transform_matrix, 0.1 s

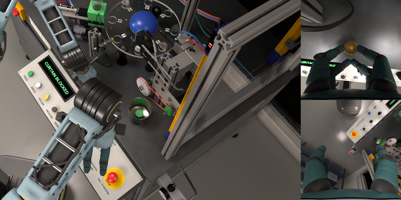R 456 28 420, 0 0 -100, 0 100 0, 112, tips 19 -66 131, 19 66 131, -19 66 131, -19 -66 131. L 327 405 33, 15 19 -97, 79 -62 0, 26, tips 19 21 131, 19 -21 131, -19 -7 127, -19 7 127. Camera 522 -224 1166, 4 46 -89, 98 14 12
right matrix: -1.000 0.000 0.001 0.456 0.000 1.000 -0.003 0.028 -0.001 -0.003 -1.000 0.420; gripper: 0.112; thumb: 0.019 -0.066 0.131; index: 0.019 0.066 0.131; middle: -0.019 0.066 0.131; ring: -0.019 -0.066 0.131
left matrix: 0.597 0.788 0.152 0.327 0.764 -0.616 0.194 0.405 0.246 0.000 -0.969 0.033; gripper: 0.026; thumb: 0.019 0.021 0.131; index: 0.019 -0.021 0.131; middle: -0.019 -0.007 0.127; ring: -0.019 0.007 0.127

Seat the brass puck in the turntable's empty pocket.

right matrix: -1.000 0.000 0.002 0.456 0.000 1.000 -0.001 0.028 -0.002 -0.001 -1.000 0.420
left matrix: 0.597 0.788 0.152 0.326 0.764 -0.616 0.194 0.398 0.246 0.001 -0.969 0.034; gripper: 0.011; thumb: 0.019 0.007 0.127; index: 0.019 0.001 0.123; middle: -0.019 -0.003 0.125; ring: -0.019 0.003 0.125
